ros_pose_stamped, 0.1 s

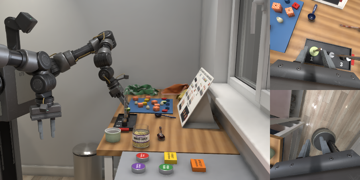R 401 -268 102, 0 0 -100, -71 -71 0, 32. L 529 305 89, 51 13 -85, 24 -97 0, 48. Base. Camera 1056 -1172 511, -30 93 -21, 95 31 0
right_pose: {position: {x: 0.4009, y: -0.2677, z: 0.1019}, orientation: {x: 0.924, y: -0.383, z: -0.001, w: 0.001}}
right_gripper: {position: 0.0322}
left_pose: {position: {x: 0.5285, y: 0.3046, z: 0.0887}, orientation: {x: -0.954, y: -0.117, z: -0.274, w: 0.035}}
left_gripper: {position: 0.0479}
base: {forward: 0.0000, left: 0.0000, turn_left: 0.000}

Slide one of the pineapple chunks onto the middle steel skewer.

right_pose: {position: {x: 0.4000, y: -0.2680, z: 0.1022}, orientation: {x: 0.924, y: -0.383, z: 0.000, w: 0.001}}
left_pose: {position: {x: 0.5279, y: 0.3043, z: 0.1432}, orientation: {x: -0.954, y: -0.117, z: -0.274, w: 0.035}}
